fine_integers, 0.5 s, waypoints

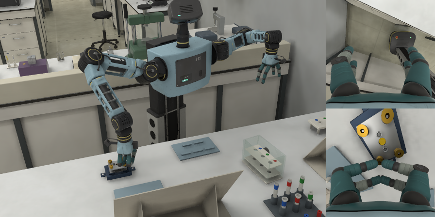R 269 -485 48, 2 2 -100, -70 72 0, 5, tips 19 -12 109, 19 9 109, -19 5 106, -19 -5 106. L 279 402 211, 0 0 -100, 0 -100 0, 112, tips 19 66 131, 19 -66 131, -19 -66 131, -19 66 131. Base. Camera 1361 -1053 988, -72 50 -48, 59 81 -4
26851,-48512,4846,-11709,28843,218,508,1857,-1199,10889,1857,929,10891,-1857,493,10648,-1857,-499,10650,27892,40239,21099,-31406,-1,30,11170,1859,6611,13104,1857,-6612,13102,-1857,-6612,13102,-1857,6613,13102,0,0,0

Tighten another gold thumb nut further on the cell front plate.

27205,-49056,4808,-6389,30435,112,0,1857,-114,9996,1857,-743,9483,-1857,-710,9642,-1857,724,9633,27870,40220,21103,-31404,-1,39,11170,1859,6611,13104,1857,-6612,13102,-1857,-6612,13102,-1857,6615,13100,-15,-4,-1
